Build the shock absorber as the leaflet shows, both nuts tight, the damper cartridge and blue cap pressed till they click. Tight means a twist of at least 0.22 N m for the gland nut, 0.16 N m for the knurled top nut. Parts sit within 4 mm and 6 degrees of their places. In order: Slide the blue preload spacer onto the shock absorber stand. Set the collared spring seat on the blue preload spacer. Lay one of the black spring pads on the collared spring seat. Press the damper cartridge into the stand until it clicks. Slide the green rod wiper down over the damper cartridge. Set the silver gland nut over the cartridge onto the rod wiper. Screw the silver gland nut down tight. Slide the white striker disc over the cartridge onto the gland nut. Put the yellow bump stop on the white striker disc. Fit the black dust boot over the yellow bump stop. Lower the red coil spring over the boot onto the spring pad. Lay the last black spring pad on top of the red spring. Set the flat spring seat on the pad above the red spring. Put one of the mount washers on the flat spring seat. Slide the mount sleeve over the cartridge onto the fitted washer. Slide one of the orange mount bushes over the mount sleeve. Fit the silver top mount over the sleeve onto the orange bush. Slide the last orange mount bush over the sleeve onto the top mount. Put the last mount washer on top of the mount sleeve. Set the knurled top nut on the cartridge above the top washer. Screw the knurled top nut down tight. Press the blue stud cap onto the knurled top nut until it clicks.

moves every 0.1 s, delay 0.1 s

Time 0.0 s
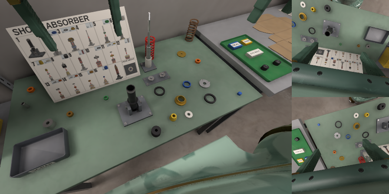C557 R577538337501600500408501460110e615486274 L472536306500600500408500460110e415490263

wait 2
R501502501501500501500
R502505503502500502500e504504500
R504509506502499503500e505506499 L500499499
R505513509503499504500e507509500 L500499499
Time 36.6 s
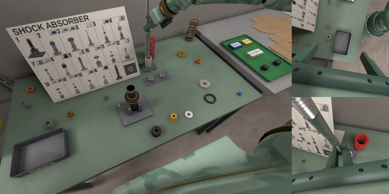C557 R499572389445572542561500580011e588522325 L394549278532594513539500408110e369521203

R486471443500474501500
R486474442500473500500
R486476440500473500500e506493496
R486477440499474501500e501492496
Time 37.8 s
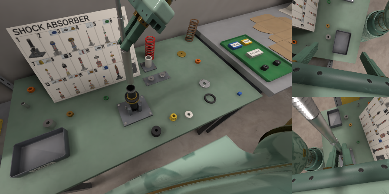C557 R484549321436572473460500592011e590516323 L394549278531594513539500408110e369521203

hold
hold
R501504499
R501508499
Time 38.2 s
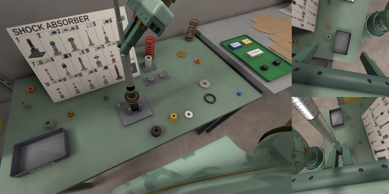C557 R484550320437572472459500591011e590516323 L394549278531594513539500408110e369521203

R501508499
R500507499
R500507499
R501507500
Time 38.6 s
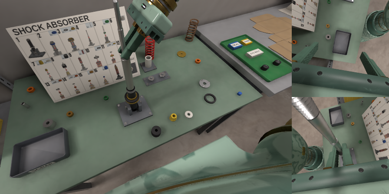C557 R484554319437572472459500591011e590518323 L394549278531594513539500408110e369521203

R501504500e500500500
Re501497499
hold
hold
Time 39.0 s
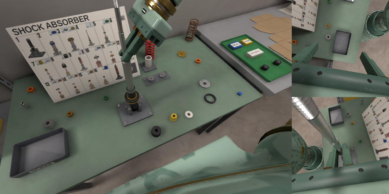C557 R484556319437572472459500591011e590518323 L394549278531594513539500408110e369521203

hold
hold
R501510499
R501522499
R501531499499500500500
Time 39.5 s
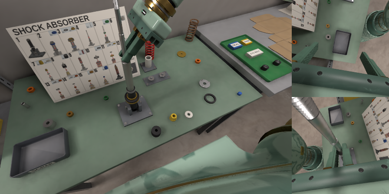C557 R484559319437572472459499591011e590520324 L394549279531594513539500408110e369521203

R501537500
R500539499
R501538499
R501532499
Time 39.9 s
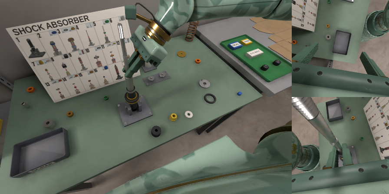C557 R484574320437572471459500591011e590526325 L394549278531594513539500408110e369521203

R501526499e497509502
R501518499e496505502
R500512499e499505501
R501509499e498504501
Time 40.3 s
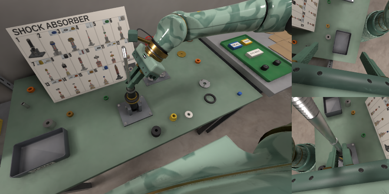C557 R484586320437572472459500591011e589531326 L394549278531594513539500408110e369521203

R501512499
R500512499
hold
hold
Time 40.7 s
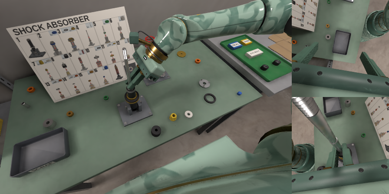C557 R484587320436571472459499591012e589532326 L394549279531594513539500408110e369521203

R500507499
R500503499
R500500499
R500497499
R500496499
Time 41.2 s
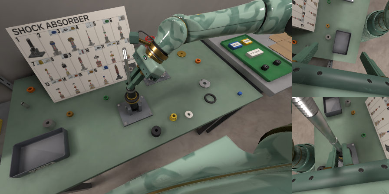C557 R484586319436571471459499591011e589531325 L394549278531594513539500408110e369521203

hold
hold
R500496499500500500517
hold
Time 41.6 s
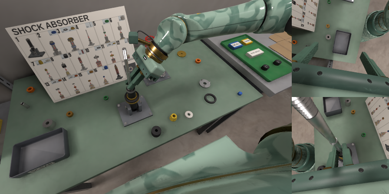C557 R484586319437572472459500591011e589531325 L394549278531594513539500408110e369521203

hold
hold
R505498502500501499500 L504500503500499499500
R512492507500503498500 L510499509501497498500
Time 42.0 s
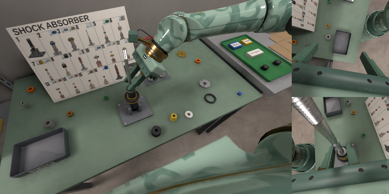C557 R484586319436572472459499591028e589531326 L394549278531594513539500408110e369521203

R522485515501505496500 L518507517502496497500
R533479524502507494500 L526521526502494496500e500502516
R540477531503509493500 L531532532503492495500
R543478535502510492500 L533537533503492495500
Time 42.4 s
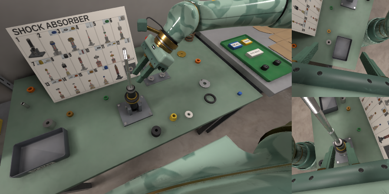C557 R493580326439576478466500594028e597527321 L401553286534592517545500411110e369521208

R544478536502510491500 L533540532504492494500
R545478537502510491500e518489486 L532541532504492494500
R544479537501510491500e514490487 L530541531504491494460
R544479537501510491500e508491491 L530541531505491495460
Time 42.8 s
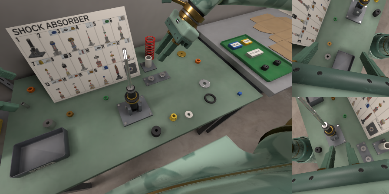C557 R513570342445583489481500598028e607523314 L415571300539589525555499417110e369527218

R545478537501510491500e505490493 L531542532505491495460
R545477537501510491500 L531542532505492495478
R543476535501510491500 L529542531505492495500
R541474534500510491500 L529544531505491495500
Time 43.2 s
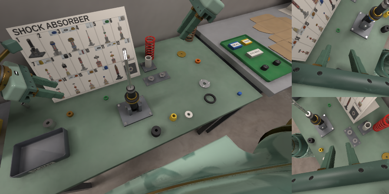C557 R532560358455589498495500600028e609519310 L428589314542584535565500424048e372536231

R534474528500509492500 L528544530506491495500
R522477518500506494500 L527544530506491496500
R512484509500504496500 L526543528506492496500
L525544527506492496500
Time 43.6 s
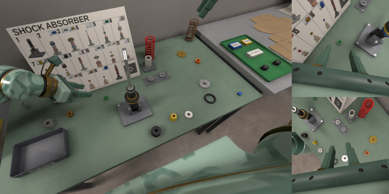C557 R547549370465594503509500600028e606513311 L442611330542577548575500434048e381553246

L520539522505493497500
R500500500 L513530514504494498500
L506519508e510514505
L501508503
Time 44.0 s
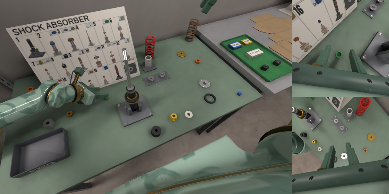C557 R548548371466594503510500600028e606513311 L450626337541573555580500441048e387563250

L500501501501499500500
hold
hold
L500506497500500500497
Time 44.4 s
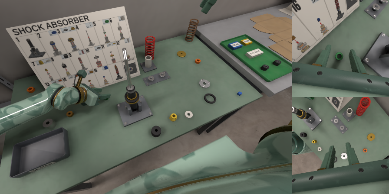C557 R548548371466594503510500600028e606513311 L450628338540572557581500442048e388564251

L501513496
L500516497500500500497
L500514499
L500508499500500500497
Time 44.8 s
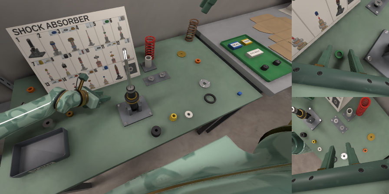C557 R548548371466594503510500600028e606513311 L450632337540572557581500442042e389567250

hold
L500499500500500500497
hold
L501500500500500500497
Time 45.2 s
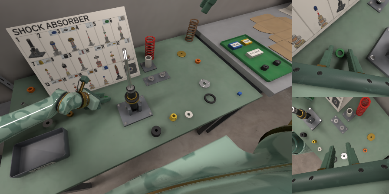C557 R548548371466594503510500600028e606513311 L450634337540572556581500442036e390568250

hold
L500499499500500500497
hold
L500499500501500500497
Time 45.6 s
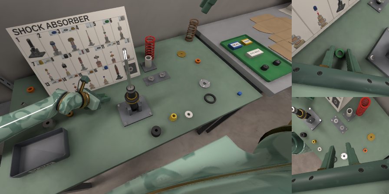C557 R548548371466594503510500600028e606513311 L450635337540572556581500442030e390568250

hold
L500500499500500500497
hold
L500499500500500500497
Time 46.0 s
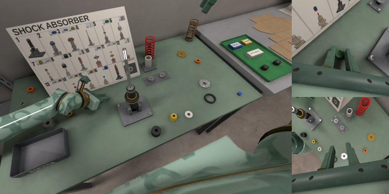C557 R548548371466594503510500600028e606513311 L450635337540572557581500442024e390568250

L500499500
hold
L500500499500500500497
hold
L500499500
hold
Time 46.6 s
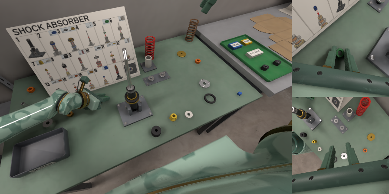C557 R548548371466594503510500600028e606513311 L450635337540572557581500442021e390568250

hold
hold
L501490499500503500500
L503478498500506500500
L508464496500513500500
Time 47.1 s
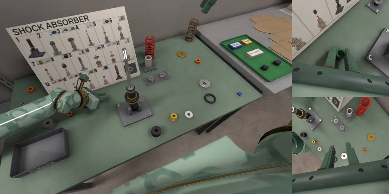C557 R548548371466594503510500600028e606513311 L451631337542572556580500439021e390567250

L513453493500520500500
L517446492500523501500
L519445491500524500500
L520445490499525500500
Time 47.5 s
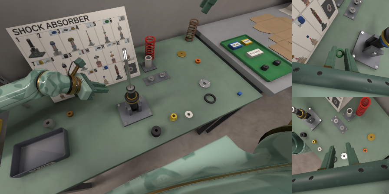C557 R548548371466594503510500600028e606513311 L456611335555572542559501420021e386554253

L521444489499526500500
L521444489500525500500
L520443489500525499500
L520444489499526500500
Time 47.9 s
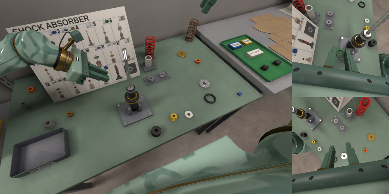C557 R548548371466594503510500600028e606513311 L466584330568572515521501402021e389540260

L520445489499525500500
L520443489500525500500
L519445488500525500500
L519448489500524500500
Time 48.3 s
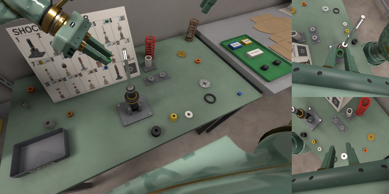C557 R548548371466594503510500600028e606513311 L473563326569572493489500401021e397530267

L519452490500522500500
L516466491499517500500
L512480493499512500500
L506491496500506500500
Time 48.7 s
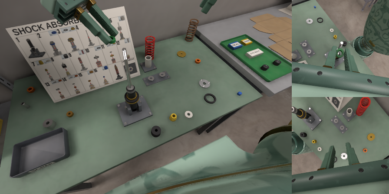C557 R547548371466594503510500600028e606513311 L480545322563572472460500408021e410518274

hold
hold
L500500499500500499500
hold
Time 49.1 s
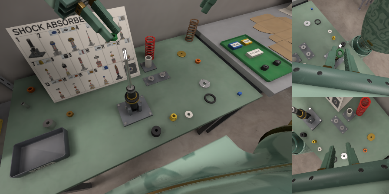C557 R548548371466594503510500600028e606513311 L481544322563572470457500410021e413516275

L501500499
L508500496
L515502492
L515505492
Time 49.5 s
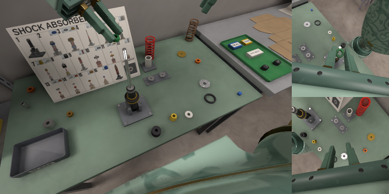C557 R548548371466594503510500600028e606513311 L483544321563572470457500410021e413517275

L510509494
L505510496
L502509499
L500512500
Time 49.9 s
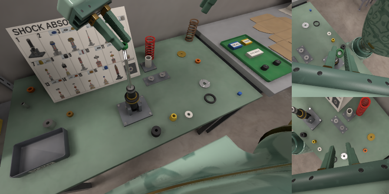C557 R548548371466594503510500600028e606513311 L487548319563572470457500410021e413519275

L500517500
L500526499e496510500
L499533499e497514502
L499533500
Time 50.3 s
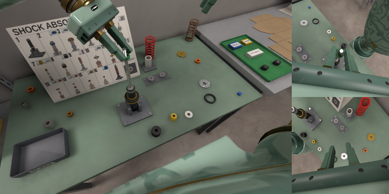C557 R548548371466594503510500600028e606513311 L487560319563572470457500410022e411525276

L500530500
L500522500500500501500
L500516499
L500519499
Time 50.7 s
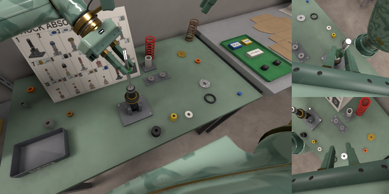C557 R548548371466594503510500600028e606513311 L487569319563572470457500410023e411530276

L500526500500500500507
L499531501
L499533501
L499528501
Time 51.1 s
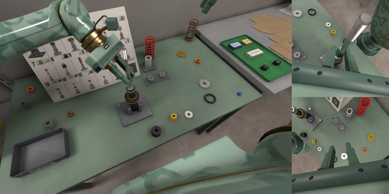C557 R548548371466594503510500600028e606513311 L487581319563571469456499410023e411536277

L499519501
L499509500
hold
hold
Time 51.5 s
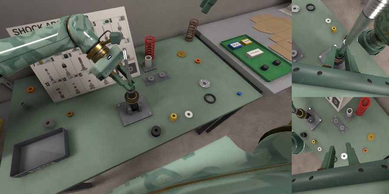C557 R548548371466594503510500600028e606513311 L487588319563572470457500410023e411541277

hold
L500499501501500500517
hold
hold
L500499499
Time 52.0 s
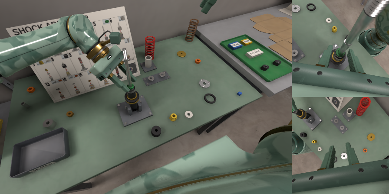C557 R548548371466594503510500600028e606513311 L487588319563572470457500410040e411541276

L495497499500499500500
L485495500500498500500
L470497499500497500500
L456503496500496500500
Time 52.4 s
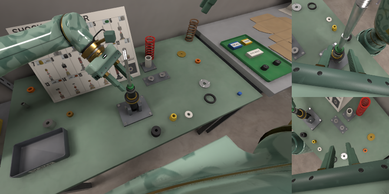C557 R547548371466594503510500600028e606513311 L483587319563572472459500409040e409540275

L446509492500495500500
L443514489499494500500
L444516488499494500500
L445518488500495500500
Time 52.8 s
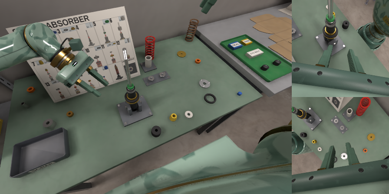C557 R548548371466594503510500600028e606513311 L459592315565572477467500406040e394541265

L445520488500495500524
L445521488500494500500
L446522487500494500500
L446523487500495501500e486503478
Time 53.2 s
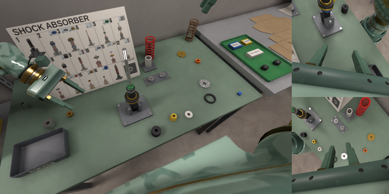C557 R548548371466594503510500600028e606513311 L435601310568572483475501403064e383545252

L447524487500495501500e489503482
L447524487500494500500
L448526488500494500500
L451527489500494500500
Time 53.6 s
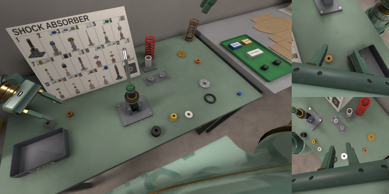C557 R548548371466594503510500600028e606513311 L411612304569572489484501401064e377547242

L461526490500495501500
L474523493500497501500
L487516497
L496507499500499501500
